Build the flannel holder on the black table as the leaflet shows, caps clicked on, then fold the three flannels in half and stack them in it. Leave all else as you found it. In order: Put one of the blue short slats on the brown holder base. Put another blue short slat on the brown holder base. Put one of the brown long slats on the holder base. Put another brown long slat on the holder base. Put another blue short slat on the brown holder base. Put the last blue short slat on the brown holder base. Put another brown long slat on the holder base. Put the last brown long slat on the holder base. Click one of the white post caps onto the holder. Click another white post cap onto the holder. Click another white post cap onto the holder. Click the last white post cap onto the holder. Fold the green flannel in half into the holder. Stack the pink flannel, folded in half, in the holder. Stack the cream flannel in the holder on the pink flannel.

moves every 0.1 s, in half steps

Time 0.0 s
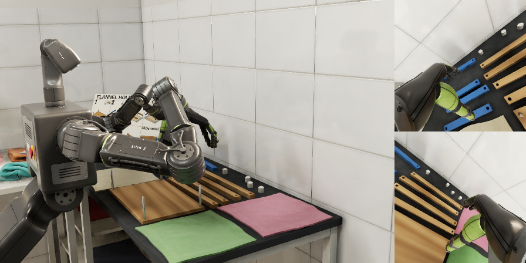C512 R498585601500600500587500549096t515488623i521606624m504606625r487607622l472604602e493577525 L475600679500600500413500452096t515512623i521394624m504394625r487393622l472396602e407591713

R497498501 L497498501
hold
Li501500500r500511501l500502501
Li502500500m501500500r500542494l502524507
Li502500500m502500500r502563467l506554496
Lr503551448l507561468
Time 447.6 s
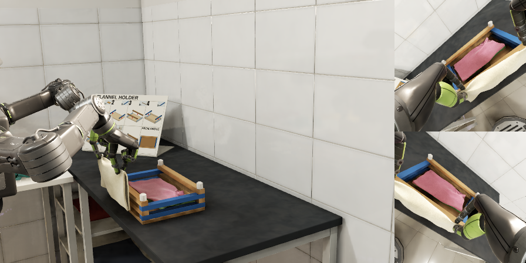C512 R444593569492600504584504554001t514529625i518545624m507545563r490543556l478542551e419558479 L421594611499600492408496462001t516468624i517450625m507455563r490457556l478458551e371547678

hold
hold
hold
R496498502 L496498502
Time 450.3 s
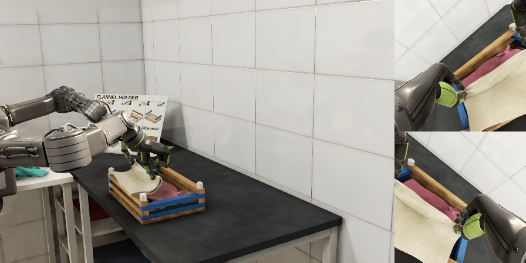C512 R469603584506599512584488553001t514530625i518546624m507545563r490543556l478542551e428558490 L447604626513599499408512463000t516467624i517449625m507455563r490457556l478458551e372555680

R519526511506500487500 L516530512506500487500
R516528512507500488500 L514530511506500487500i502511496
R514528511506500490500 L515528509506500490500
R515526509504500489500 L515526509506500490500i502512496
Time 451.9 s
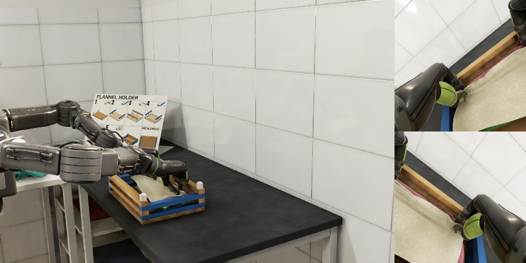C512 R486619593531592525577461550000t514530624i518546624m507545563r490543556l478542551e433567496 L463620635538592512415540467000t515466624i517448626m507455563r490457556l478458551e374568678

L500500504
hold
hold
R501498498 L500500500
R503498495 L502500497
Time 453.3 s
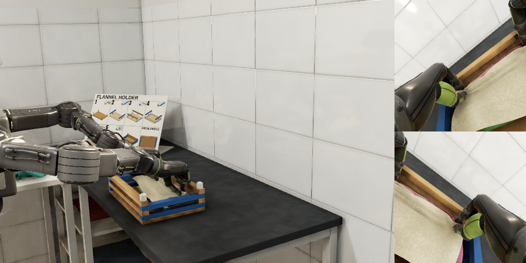C512 R487619591531592525577460550000t514530624i518546624m507545563r490543556l478542551e432567495 L465620633538592513415540466000t515466624i517448626m507455563r490457556l478458551e376569675

R491498495t502507498i500502500m500499505r500500503l501499504 L489500496t500496499i500502499m500501505r500501504l500501501
R490496497t501501500i498514502m499501507r500496506l501498506 L490498497t500502500i499491500m500499507r500502508l500501504
R491494499t501499500i497521503m499499509r500497508l501498507 L492496498t500505500i499488499m500501509r500501506l501502505
R493488500i497521500m500499507 L494488499t500506501i499489499m500502505
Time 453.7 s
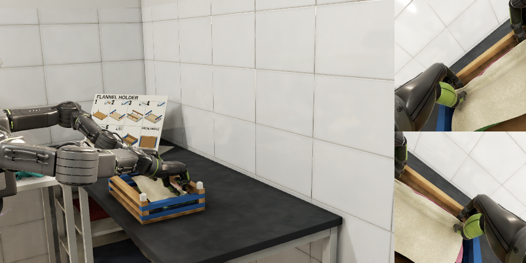C512 R486618590531592524577460550006t515531624i515561627m506544572r490540563l479540558e431567494 L464620632538592513415540466004t515467624i516439625m507456572r490459563l478460555e376569676

R495480501t501497500i499509499m500500502r500500504l501499503 L496480500t500507501i499492499m499501504r500500502l500500502
R495470501t501497500i500500499m500500501l500500501 L494472499t500506501i499498500r500500502l500500502
R494462499t500499500 L492464498e501478498
R490452497 L492452498t500501500r500501501l500500502e496466502
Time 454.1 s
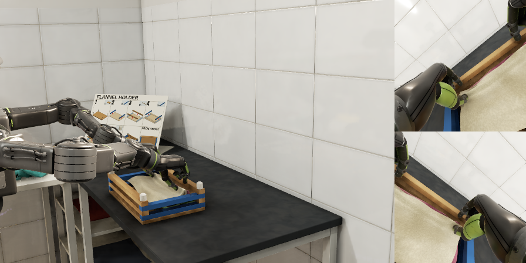C512 R485612589531592525577460550011t515529624i515565625m506543574r490540566l478539559e430565493 L463613631538592513415540466013t515473625i515435625m506457574r490459565l478460558e375566676

R490448497 L492448498t500498500r500501501
R490468497 L492470498
hold
Ll501501501
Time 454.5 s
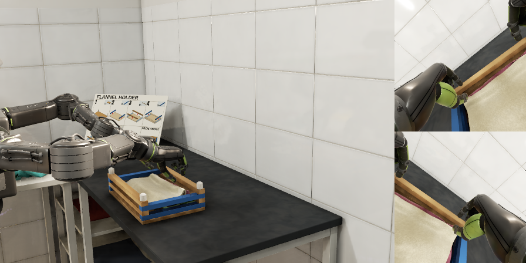C512 R484606589531592525577460550010t515529624i515565625m506543574r490540566l478539559e429563491 L462608631538592513415540466010t515471625i515435625m506457574r490460566l478460559e375561676

hold
L497498501
R497496501
R496486500499500502500t500488500i500512500 L493486500499498502500t500513500i500488501
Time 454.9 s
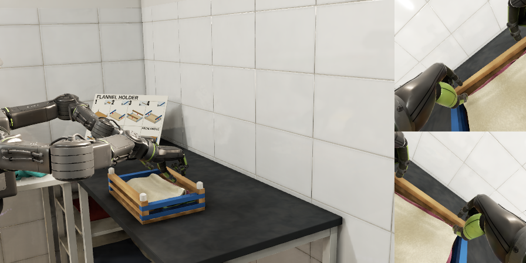C512 R484606589531592524577461550011t515529624i515565625m506543574r490540566l478539559e429563491 L462608631538592513415540466011t515471625i515434625m506457574r490460566l479461559e375561676

R492470498494502506500t500476500i500524500 L488466497496496507500t500525500i500476500
R484458495492502509500t500478500i500522500e499470502 L481452496496496511500
R478452494491502511500 L474446496494496513500
R472452488493502512500 L464446497494496513500
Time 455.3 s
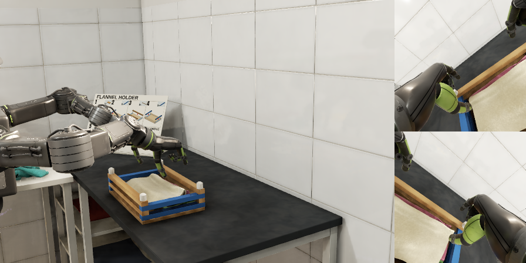C512 R481598587525595519581469550045t515505624i515588626m506544574r490540566l478539559e429558491 L458598630530595510413531462046t515495625i515411625m506456574r490460566l479461559e374555677

R466454482493502512500 L454450498494496513500
R459452475491502511500 L442452503497496512500
R452454471491502511500 L430454507497496512500e474462519
R445462467493502512500 L424458510494496513500e470464522
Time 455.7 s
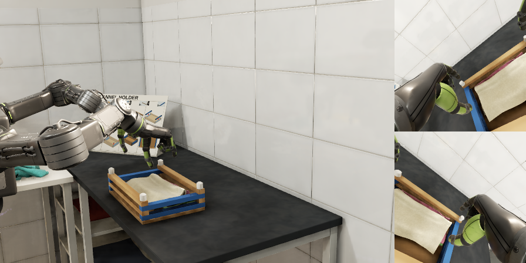C512 R472589581517598513584479551047t515505624i515589626m506544574r490540566l478539559e426555488 L444589630521598508412522459048t515496625i515411625m506456574r490460566l479461559e370548680

R443468466493502512500 L422466509494496513500
R445476464491504511500 L424476510496496514500
R445482467491504511500 L427482509496494514500
R449486469491502511500 L431488510494494513500
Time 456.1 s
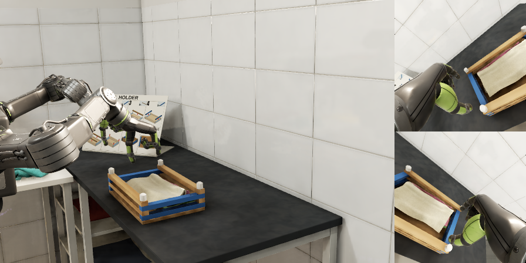C512 R460584573509599507586488550047t515504624i515589626m506544574r490540566l478539559e422554483 L428584631511599505412512455048t515496625i515411625m506456574r490460566l479461559e363544685

R452490471493502512500 L435490510494496513500
R457492474493502512500 L440492511495496516500
R462494477490502513500 L447496510495496516500e480490514
R473494483492502509500 L463498508497496510500
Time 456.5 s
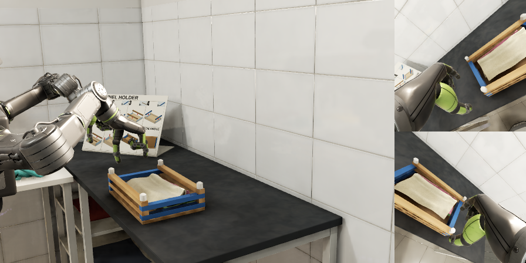C512 R451583567501600501587499549047t515504624i515589626m506544574r490540566l478539559e420554481 L416583633501600501412502452048t515496625i515411625m506456574r490460566l479461559e358542689

R485496493 L481498505
L495498501499500502500
hold
hold
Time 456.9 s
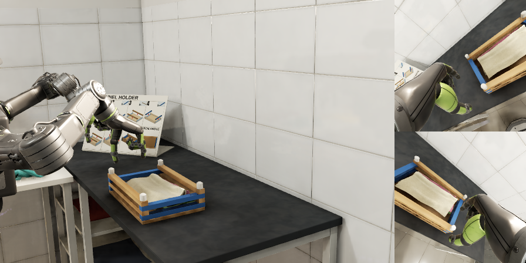C512 R450583566500600500587500549047t515504624i515589626m506544574r490540566l478539559e419554480 L415583633500600500412500452048t515496625i515411625m506456574r490460566l479461559e357542690

hold
hold
hold
hold
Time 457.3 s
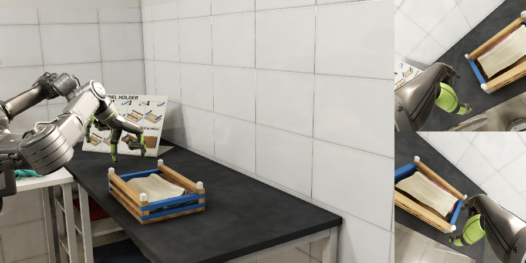C512 R450583566500600500587500549047t515504624i515589626m506544574r490540566l478539559e419554480 L415583633500600500412500452048t515496625i515411625m506456574r490460566l479461559e357542690

hold
hold
hold
hold
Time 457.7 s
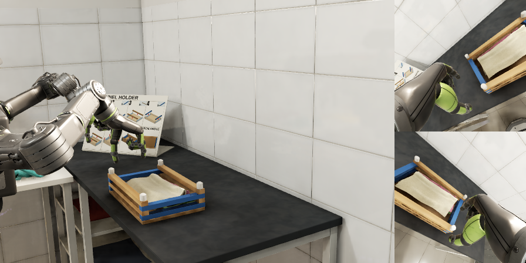C512 R450583566500600500587500549047t515504624i515589626m506544574r490540566l478539559e419554480 L415583633500600500412500452048t515496625i515411625m506456574r490460566l479461559e357542690

done
